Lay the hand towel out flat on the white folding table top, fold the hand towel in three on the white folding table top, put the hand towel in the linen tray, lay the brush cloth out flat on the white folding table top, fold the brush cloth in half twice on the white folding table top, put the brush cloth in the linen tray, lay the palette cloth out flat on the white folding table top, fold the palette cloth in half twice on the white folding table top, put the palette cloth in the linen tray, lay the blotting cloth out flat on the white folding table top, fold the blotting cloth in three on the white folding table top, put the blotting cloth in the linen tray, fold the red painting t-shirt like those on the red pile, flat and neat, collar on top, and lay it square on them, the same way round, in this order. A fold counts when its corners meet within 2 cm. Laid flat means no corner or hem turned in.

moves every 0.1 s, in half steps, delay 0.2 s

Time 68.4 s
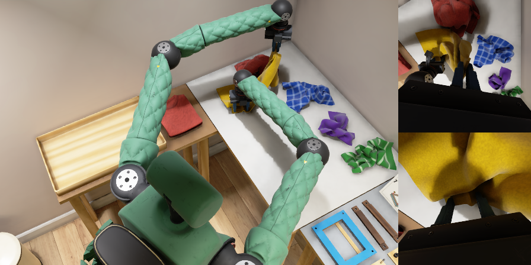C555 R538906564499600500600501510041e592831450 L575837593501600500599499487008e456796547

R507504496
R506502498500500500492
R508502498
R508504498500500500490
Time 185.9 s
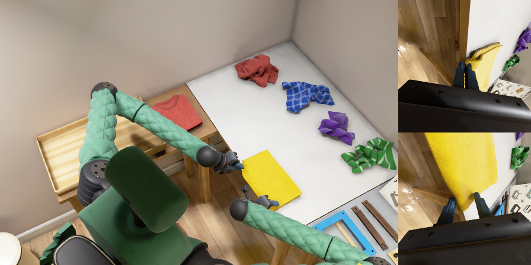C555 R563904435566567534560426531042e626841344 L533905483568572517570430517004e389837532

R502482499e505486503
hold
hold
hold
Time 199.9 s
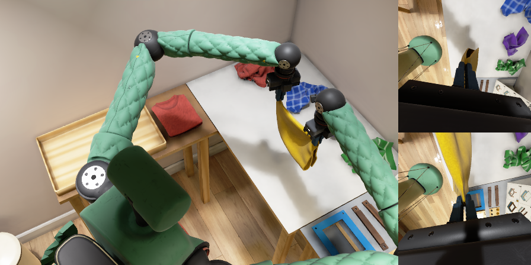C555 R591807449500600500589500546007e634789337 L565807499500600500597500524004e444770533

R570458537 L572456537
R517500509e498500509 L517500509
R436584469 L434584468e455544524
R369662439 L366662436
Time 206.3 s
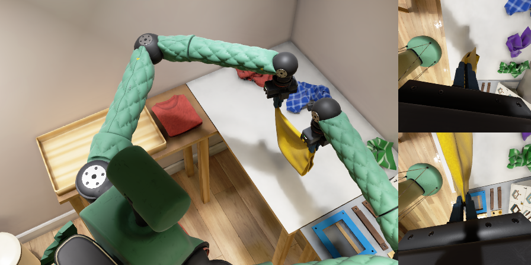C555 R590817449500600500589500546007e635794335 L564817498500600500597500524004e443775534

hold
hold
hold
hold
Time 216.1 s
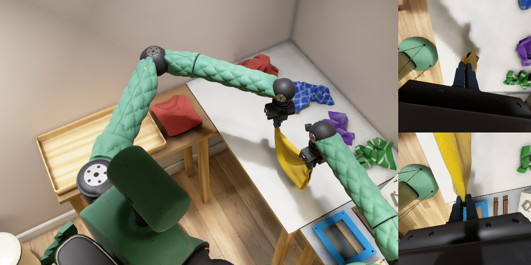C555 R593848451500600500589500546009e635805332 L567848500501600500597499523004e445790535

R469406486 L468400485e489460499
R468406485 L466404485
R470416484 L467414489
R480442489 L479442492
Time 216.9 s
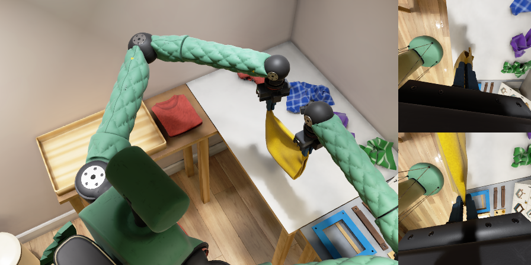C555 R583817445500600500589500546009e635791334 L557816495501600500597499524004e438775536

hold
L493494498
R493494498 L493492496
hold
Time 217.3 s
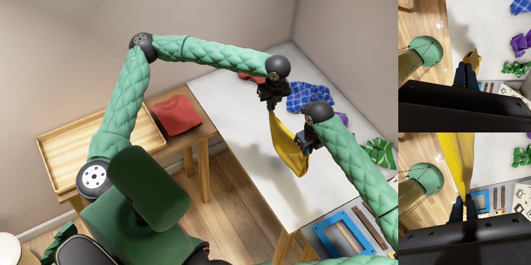C555 R584817446500600500589500546009e635791334 L557817495500600500597500524004e438775536

hold
hold
hold
hold
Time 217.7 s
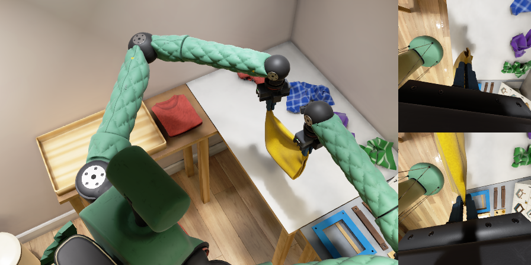C555 R583817445500600500589500546009e635791334 L557816495500600500597500524004e438775536

L496496499
hold
hold
hold
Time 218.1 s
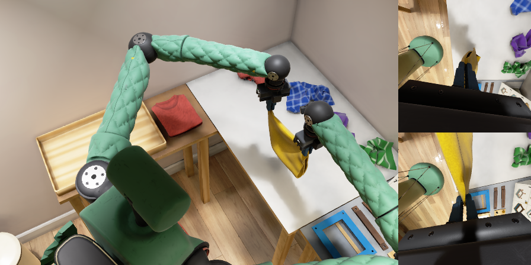C555 R583817445500600500589500546009e635791334 L557816495500600500597500524004e438775536

hold
hold
hold
hold
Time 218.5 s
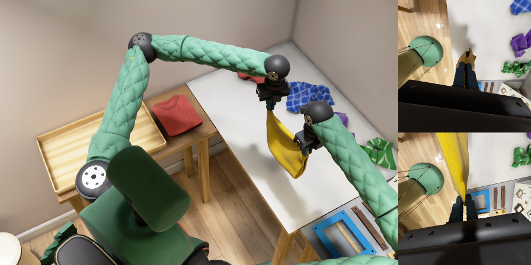C555 R583817445500600500589500546009e635791334 L557816495500600500597500524004e437775536

hold
hold
hold
hold
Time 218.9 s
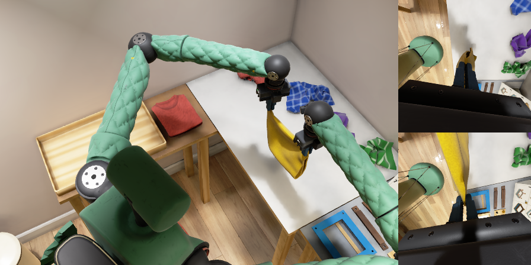C555 R583817445500600500589500546009e635791334 L557816495500600500597500524004e437775536

hold
hold
hold
R557496529 L555500531
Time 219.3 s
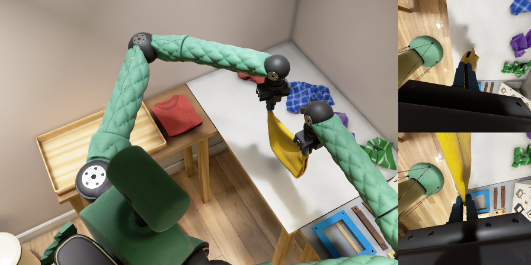C555 R583817445500600500589500546009e635791334 L557816495500600500597500524004e437775536

R608496553 L605502556e593506476
R592500541e498504515 L589506544
R520500504 L519498509
R403478450 L407476455
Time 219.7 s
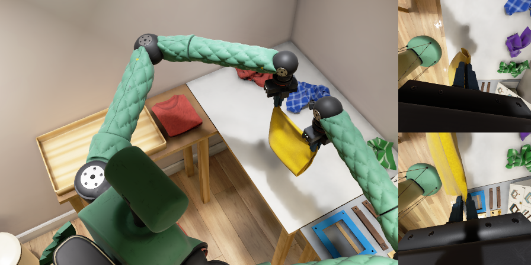C555 R594816451500600500589500546009e635792335 L567816501500600499597500523004e446775533

R302460405e501486502 L312456408e375486529
R302462405 L310458409
R388478446 L391476449
R517514507 L519514507
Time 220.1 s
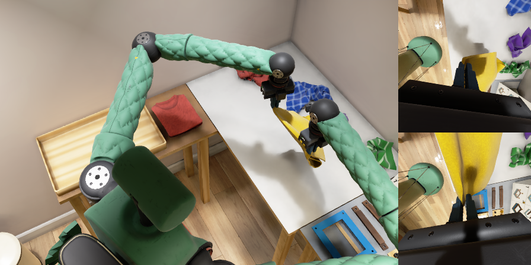C555 R581815443500600500589500546009e634789334 L555814494501600501597499524004e434773536

R645548573e501536498 L650550568e614528484
R714570607 L717572597
R661552577 L662554572
R554512526 L554514526
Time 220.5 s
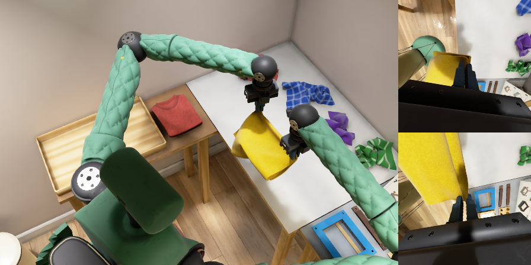C555 R577815443500600500589500546009e635791334 L552814493501600499597499523004e436774536

R410462456e501488496 L413460459
R299426402e499470498 L305420408
R287426395 L293420402
R378462441 L381460444
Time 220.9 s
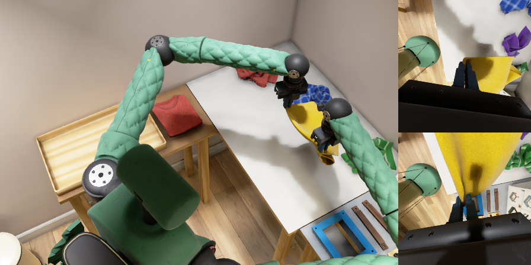C555 R595822450498600499589502546009e635793335 L570821500499600500597501524004e444776535

R510504505 L512506505
R645546573e502534493 L650550570e614528484
R715568611 L722574606
R670550585 L672556584
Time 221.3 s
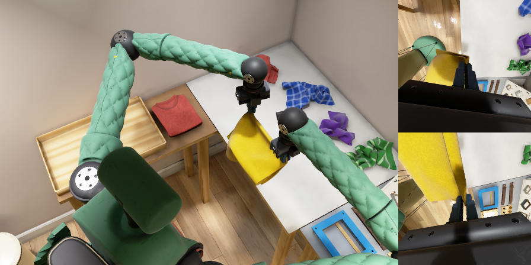C555 R565811436502600501589498546009e634789334 L540810487503600501597497524004e429772537

R557512531 L558512533
R421462467e500486500 L421462465e457488511
R313426419 L310430409
R275420398e498470513 L270424390e379480520
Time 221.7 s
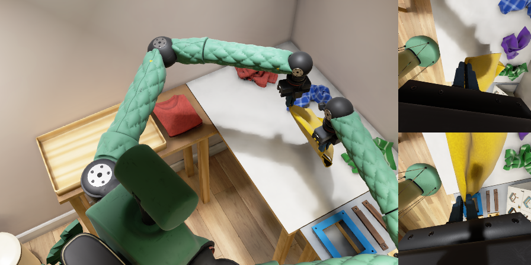C555 R601824454497600499589503546009e635794335 L577823505498600499597502524004e450777533

R354452438 L351454430
R471492488 L474494483
R621542554 L625540548
R712574599e503548497 L717570596e652534477
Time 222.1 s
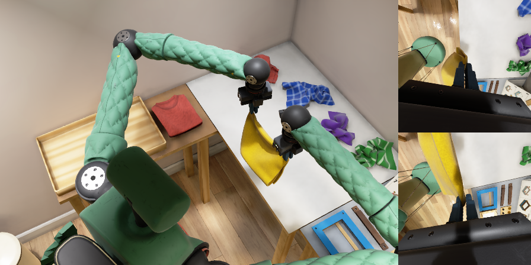C555 R562810436503600501588497546009e634786337 L537810486504600502597496524004e423772537

R697566591 L699562593
R590524544 L592524548
R459476487 L459478489
R331434430e499480504 L333434431
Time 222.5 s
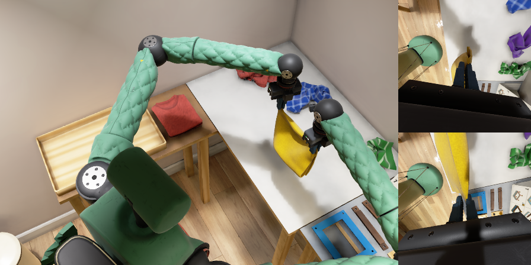C555 R596822452498600499589503546009e635794335 L572822501498600498597503524004e449777533

R269422398 L273420403
R331446424 L332444427
R452490479 L454490478
R609538549e504530484 L609538544e591520489
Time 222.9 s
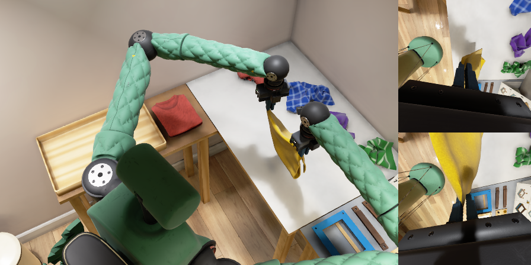C555 R573814441501600501589499546009e634788338 L549813492502600501597498524004e428772537

R716576600 L710574595
R718576599 L707572598
R612536554e500516513 L605534556e568522484
R489484499 L486484502
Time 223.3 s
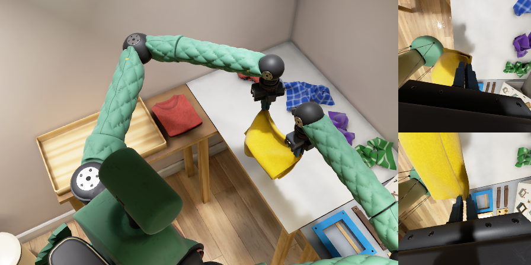C555 R584818447500600500589501546009e635793335 L559818497499600499597501523004e442776535

R389444450 L389444450
R361440435 L363436435e445484512
R415466459 L416462458
L488494489
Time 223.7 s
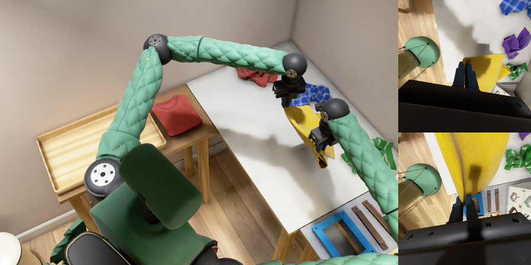C555 R593822450499600500589501546009e635792336 L568821501500600500597500523004e441776535

R532518509
hold
hold
hold
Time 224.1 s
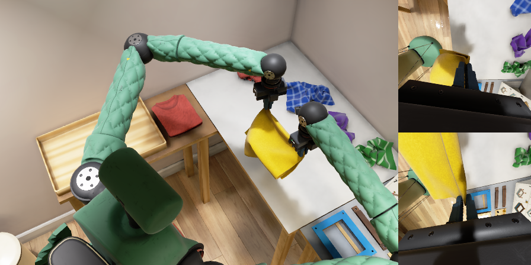C555 R581817445500600500589500546009e634792334 L556816495501600500597499524004e438775535

hold
hold
hold
hold
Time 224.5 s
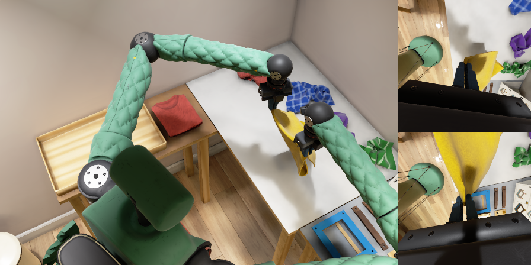C555 R583818445500600500589500546009e635791334 L558816496500600500597500524004e438774536

hold
hold
hold
hold
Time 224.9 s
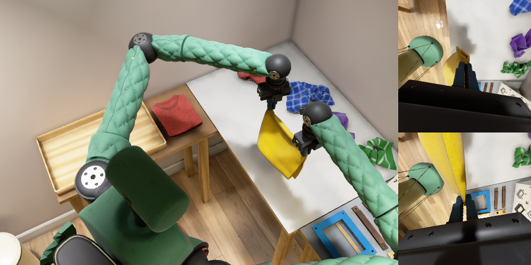C555 R583818445499600500589501546009e635792334 L558816496500600500597500524004e438774535

hold
hold
hold
hold
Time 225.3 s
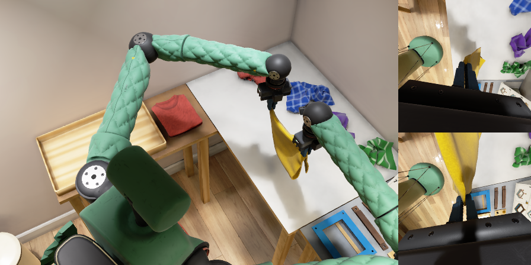C555 R583818445500600500589500546009e635792334 L558816496500600500597500524004e438774535

hold
hold
hold
hold
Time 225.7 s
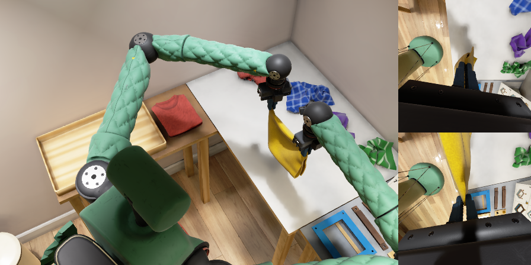C555 R583818445500600500589500546009e635792334 L558816496500600500597500524004e438774535

hold
hold
hold
hold
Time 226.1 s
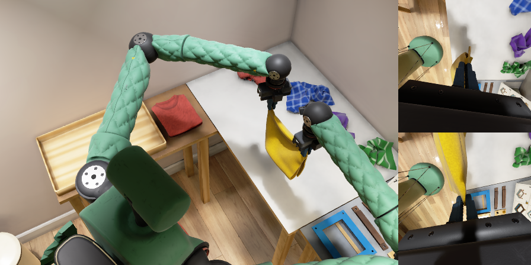C555 R583818445500600500589500546009e635792334 L558816496500600500597500524004e438774535

hold
hold
hold
hold
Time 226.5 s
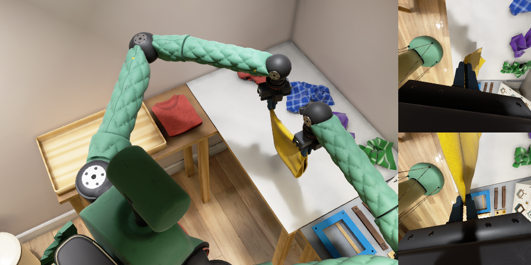C555 R583818445500600500589500546009e635792334 L558816496500600500597500524004e438774535

hold
hold
hold
hold
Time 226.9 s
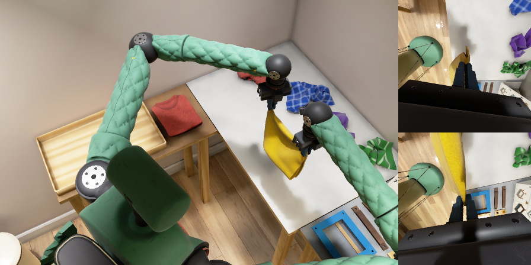C555 R583818445500600500589500546009e635792334 L558816496500600500597500524004e438774535

hold
hold
hold
hold
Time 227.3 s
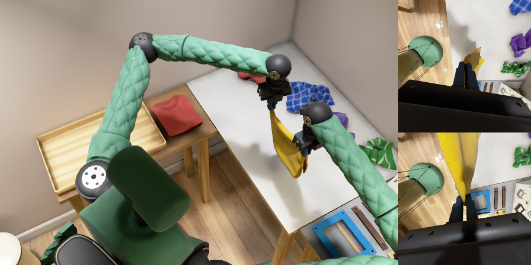C555 R583818445500600500589500546009e635792334 L558816496500600500597500524004e438774535

hold
hold
hold
hold
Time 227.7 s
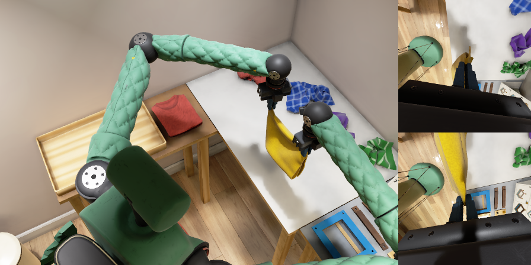C555 R583818445500600500589500546009e635792334 L558816496500600500597500524004e438774535

hold
hold
hold
hold
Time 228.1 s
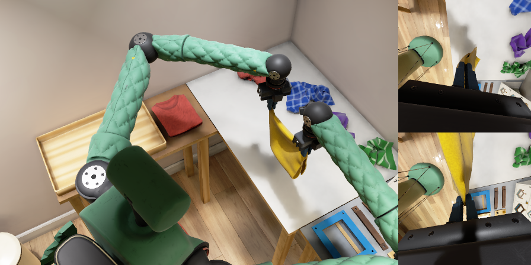C555 R583818445500600500589500546009e635792334 L558816496500600500597500524004e438774535

hold
hold
hold
hold
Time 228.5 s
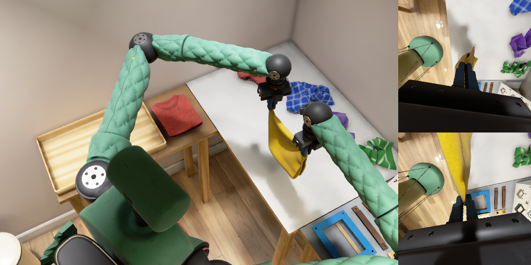C555 R583818445500600500589500546009e635792334 L558816496500600500597500524004e438774535

hold
hold
hold
hold
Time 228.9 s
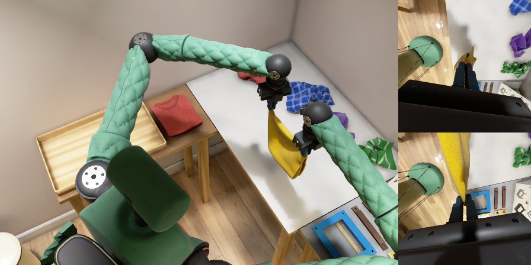C555 R583818445500600500589500546009e635792334 L558816496500600500597500524004e438774535

hold
hold
R504522501 L500526500
R513546502 L504554501
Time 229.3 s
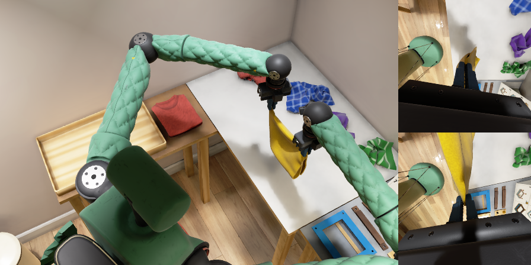C555 R583818445500600500589500546009e635792334 L558816496500600500597500524004e438774535

R519560507 L507568502
R522556510 L509562503
R522554510 L514558506
R524552510 L518556511
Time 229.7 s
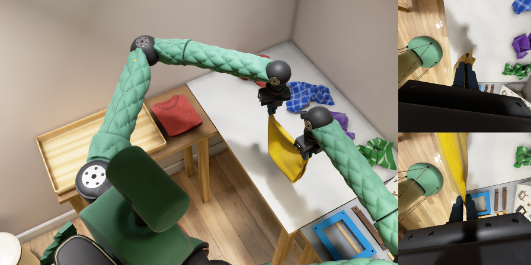C555 R585826446500600500589500546009e635796333 L559826496500600500597500524004e439779536

R525550513e499524504 L523550514
R528548517 L527550515e532530495
R531546520 L530548516
R529544519 L532544517
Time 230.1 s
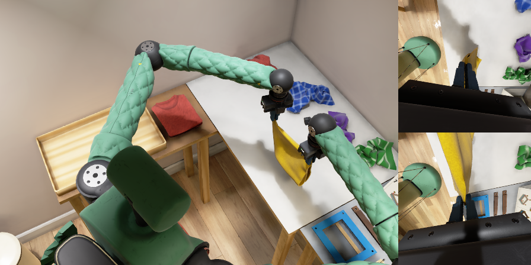C555 R591838449499600500589501546009e635802331 L563838498500600500597500524004e442786536

R528550517 L530550516
R530546518 L532548517
R532546517 L530550518
R530546516 L529546519
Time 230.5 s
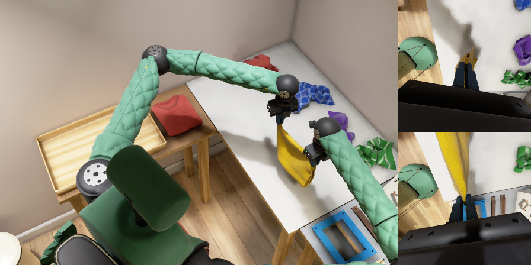C555 R598849453499600500589501546009e634805332 L571849502500600500597500523004e448791535

R530544516 L530544516
R530542516 L532544517
R532538517 L532542517
R532536517 L532540517
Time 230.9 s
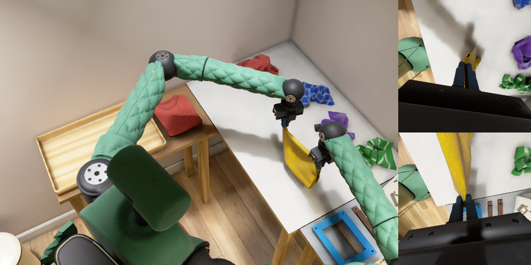C555 R605859456499600500589501546009e634810333 L578860506500600500597500524004e454796533

R532534515 L530540516
R534532517 L532540517
R532530517 L532536517
R530530518 L530536518
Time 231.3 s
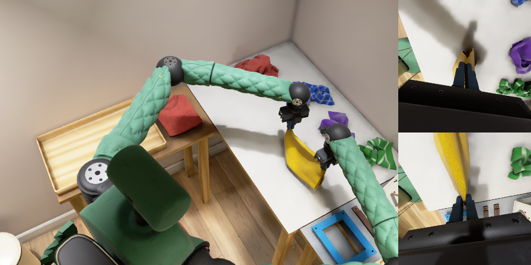C555 R613868460499600500589501546009e633814334 L585869509500600500597500524004e461801530

R531532520 L533538519
R532532522 L534536521
R534532521 L535536519
R532530517e496514528 L530534516
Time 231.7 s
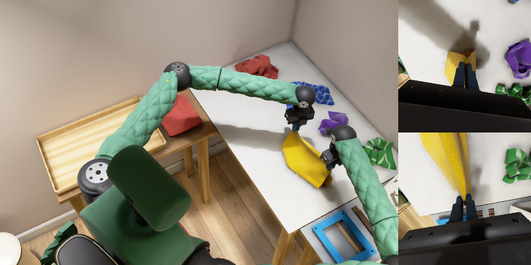C555 R621876464499600500589501546009e633817337 L593878513500600500597500524004e467806527

R517518509 L517520507e536516481
R503502503 L503504503
L498490501
hold
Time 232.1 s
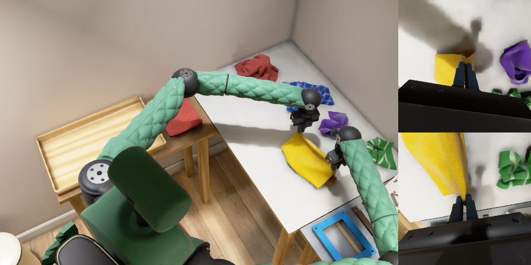C555 R627883467499600500589501546009e632819340 L599886517500600500597500524004e474810524

hold
hold
R501498502 L500500500
R501498502 L501500502
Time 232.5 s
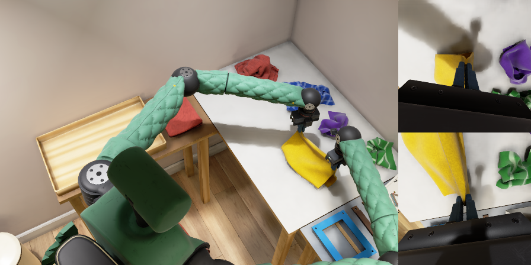C555 R627882467500600500589500546009e632819340 L599885517500600500597500524004e474809524

hold
hold
hold
hold
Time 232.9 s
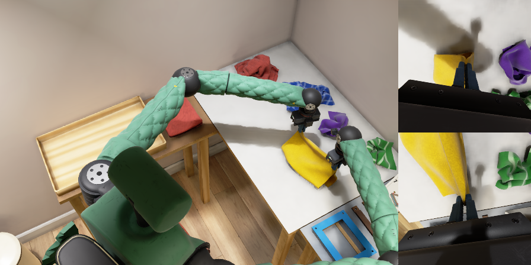C555 R627882468500600500589500546009e632819341 L600886517500600500597500524004e474809523

hold
R498498501
hold
L501512502
L506534505
L510548505
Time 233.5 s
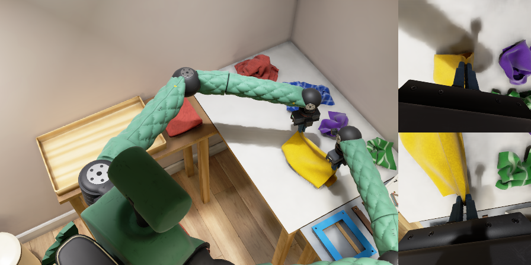C555 R628883468500600500589500546009e632819341 L600886517500600500597500524004e474809523

L510546505502500499514
L508536506502500499512
L504524505500500500530
L502504506
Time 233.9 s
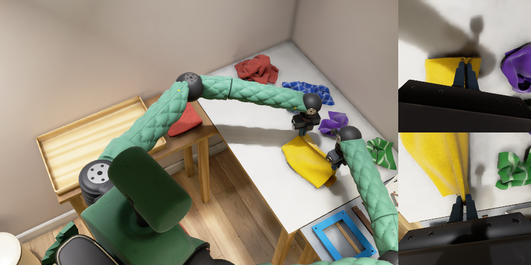C555 R628883468499600500589500546008e632819341 L603896518500600500597500524004e477814521

L501484504499500498524
L499468502
L494462502
L492466502502490499500
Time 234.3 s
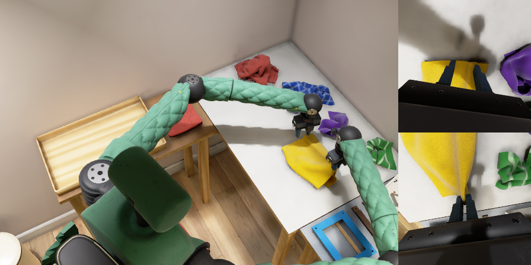C555 R628883468500600500589500546008e632819341 L604896519500600500597500524040e478815520

L490476501500476500503
L488484502500468500500
L488490502500466500500
L488492502500466500500
